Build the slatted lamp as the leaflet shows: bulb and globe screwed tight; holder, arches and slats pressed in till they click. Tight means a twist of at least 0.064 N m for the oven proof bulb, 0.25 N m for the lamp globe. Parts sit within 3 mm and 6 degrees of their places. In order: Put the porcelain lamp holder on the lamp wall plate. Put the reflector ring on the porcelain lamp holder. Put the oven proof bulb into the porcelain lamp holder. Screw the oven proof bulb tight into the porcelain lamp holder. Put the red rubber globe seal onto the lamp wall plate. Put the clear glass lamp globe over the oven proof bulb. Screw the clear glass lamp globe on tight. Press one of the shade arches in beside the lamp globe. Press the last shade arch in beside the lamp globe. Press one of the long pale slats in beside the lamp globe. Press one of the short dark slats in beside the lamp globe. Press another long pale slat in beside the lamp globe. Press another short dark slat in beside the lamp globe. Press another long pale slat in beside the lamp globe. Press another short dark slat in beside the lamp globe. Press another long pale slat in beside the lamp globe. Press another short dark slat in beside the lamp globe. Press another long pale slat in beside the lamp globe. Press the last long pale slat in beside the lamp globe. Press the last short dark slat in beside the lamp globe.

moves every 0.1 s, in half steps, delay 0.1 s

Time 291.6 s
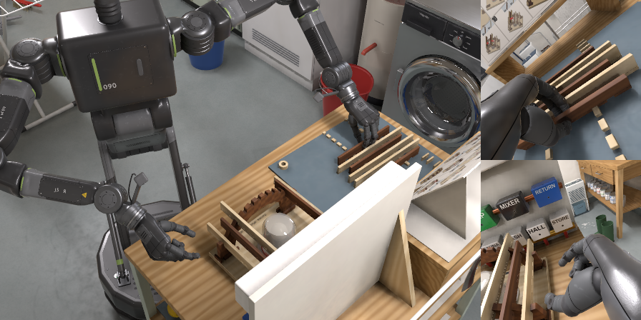C547 R466773440580557518522500402030t515516624i515578626m507544574r490540566l479539560e345736471 L589802554516597479440526576012t515466624i524439625m506439625r490460566l478461559e531709628

Lt500501500
Lt500496500i500502500
Lt500494500i500504500
Lt500494500i500504500
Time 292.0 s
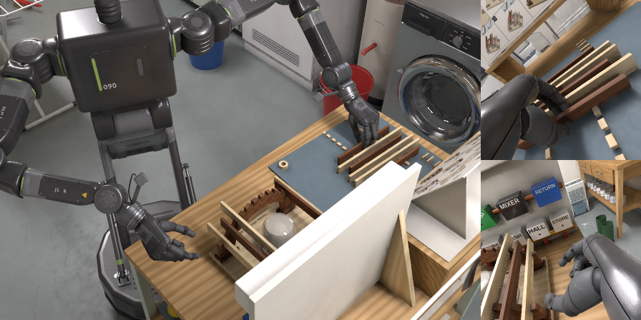C547 R466773440580557518522500402030t515516624i515578626m507544574r490540566l479539560e345736471 L589802555516597479440526576012t515465625i524439625m506439625r490460566l478461559e531709628

Lt500494500i500499500
Lt500495500
Lt500496498i499504499m500502499
Lt501490496i499509498m500506498r500499498l501499498
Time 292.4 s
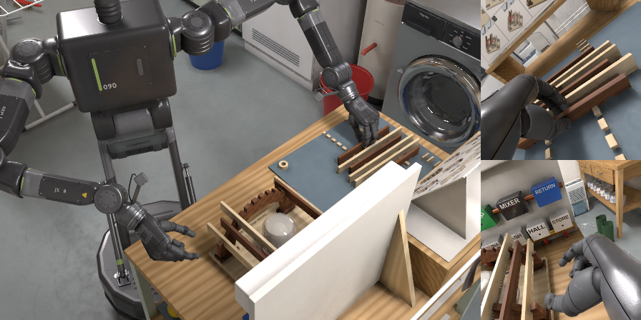C547 R466773440580557518522500402030t515516624i515578626m507544574r490540566l479539560e345736471 L589802555515597479440526576006t515460625i524438626m506438625r490460566l478461559e531709628

Lt502484493i498512496m499509496r500500497
Lt502484493r500500497l501499497
L497498499t502483493i498511496m499508497r500500497
L498494501r500500497l500500498
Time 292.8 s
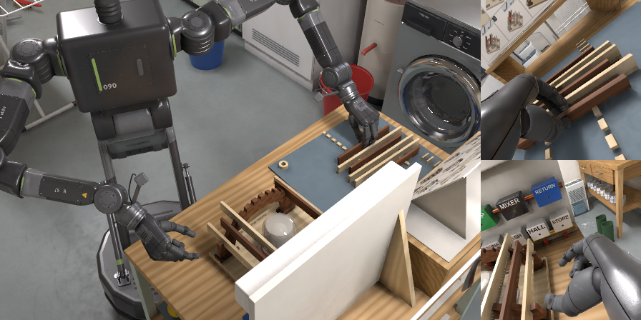C547 R466773440580557518522500402030t515516624i515578626m507544574r490540566l479539560e345736471 L589802554516597479440526576003t515459624i523441625m506441624r490460563l479460556e531709628

L499468503r500500497l500500498
L498440497r500500497l500500498
L485418474502508499500
L467418445503520501500r500499497l500499498
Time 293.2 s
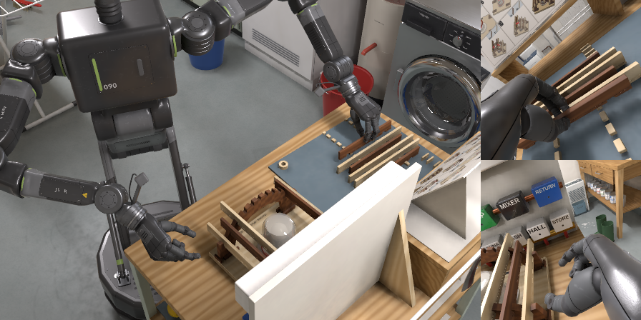C547 R466773440580557518522500402030t515516624i515578626m507544574r490540566l479539560e345736471 L589795554515597480440526576003t515459624i524442625m506441625r490460559l479460554e529706629

L451432422504530500500
L440450410504536500500e507518496
L436460408504538500500r500499499l500499499e516516484
L438458404503538501500
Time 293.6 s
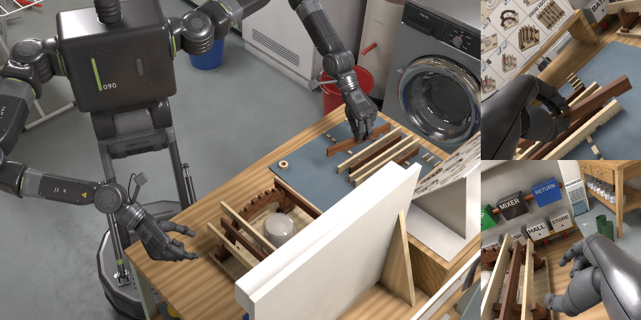C547 R466773440580557518522500402030t515516624i515578626m507544574r490540566l479539560e345736471 L580783540512597480457523587003t515459624i524442625m506441625r490459557l478459552e528704630

L440456403503538501500
L441458400504538500500r499499499l500500499
L441458400504538500500
L439456401504538500500
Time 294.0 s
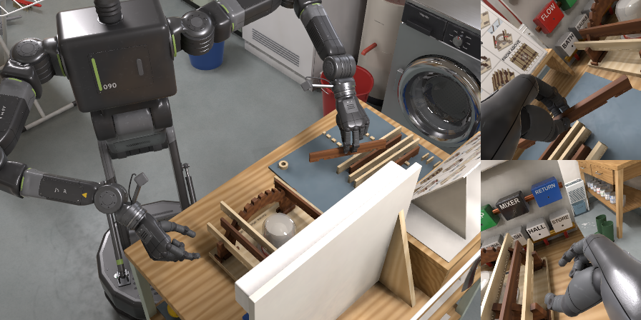C547 R466773440580557518522500402030t515516624i515578626m507544574r490540566l479539560e345736471 L568775521507598480481520596003t515459624i524442625m506441625r490458556l478458551e533708624

L437454402503540501500
L436456405503538501500
L434460404503538501500
L432466406503538498500
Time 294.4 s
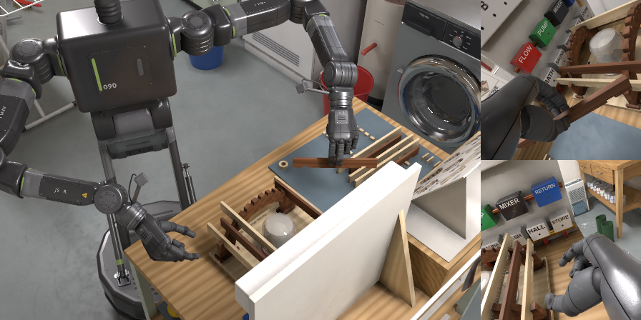C547 R466773440580557518522500402030t515516624i515578626m507544574r490540566l479539560e345736471 L556767502501598482507518598003t515459624i524442625m506441625r490458556l478458551e540714611

L425472410503540498500
L420476413504540500500
L417482415504538500500
L418486414504538500500
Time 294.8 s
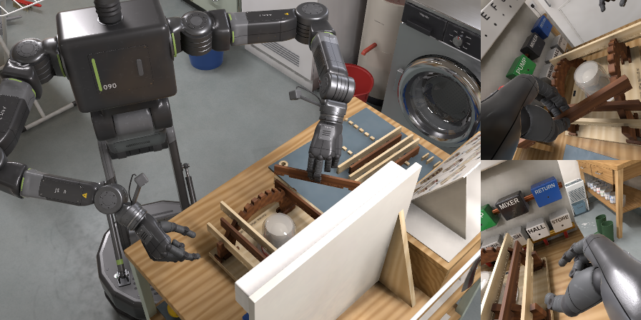C547 R466773440580557518522500402030t515516624i515578626m507544574r490540566l479539560e345736471 L541762484497599485533515593003t515459624i524442625m506441625r490458556l478458551e545720593

L417490415503538498500
L415492416504538500500e491512384
L413492417504538500500
L414492419504536500500
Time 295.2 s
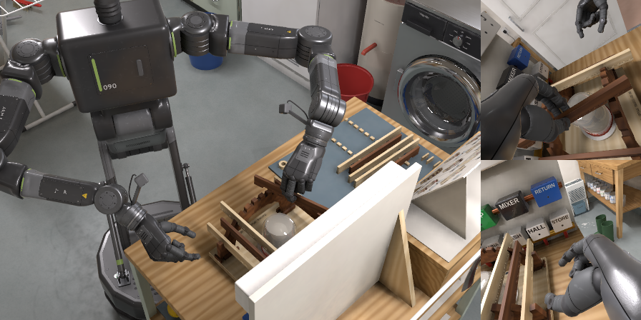C547 R466773440580557518522500402030t515516624i515578626m507544574r490540566l479539560e345736471 L525761467494599490556512582003t515459624i524442625m506441625r490458556l478458551e545724571

L420498424502534499500
L432504433502530499500
L457514458502520499500
L483520482
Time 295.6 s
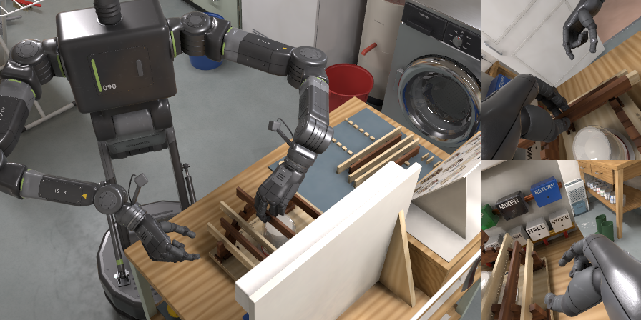C547 R466773440580557518522500402030t515516624i515578626m507544574r490540566l479539560e345736471 L511762453493600494573510568003t515459624i524442625m506441625r490458556l478458551e539726549

L498520501
L500512504
hold
L498500501
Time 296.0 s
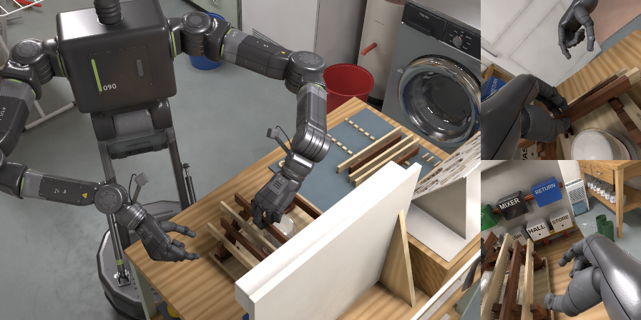C547 R466773440580557518522500402030t515516624i515578626m507544574r490540566l479539560e345736471 L510765452493600494574509567003t515459624i524442625m506441625r490458556l478458551e538728545

hold
hold
hold
L497498502
L496502505500498500500
